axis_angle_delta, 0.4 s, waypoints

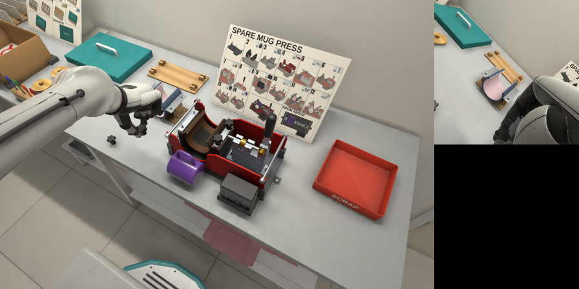R 510 207 173, 0 0 -100, 95 30 0, 11, tips 21 43 176, 22 87 178, 10 63 89, -14 60 80, -31 59 72. Base. Camera 223 -234 730, 50 31 -81, 51 -86 -2

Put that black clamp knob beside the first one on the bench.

position: -1.9 10.8 -7.3; rotation: 0.00 0.01 -1.00 14.7; gripper: 0.0; thumb: 0.2 1.6 -0.5; index: 0.3 -1.7 -0.6; middle: 0.0 0.0 0.0; ring: 0.0 0.0 0.0; little: 0.1 0.0 0.0
base: 0.0 0.0 0.0
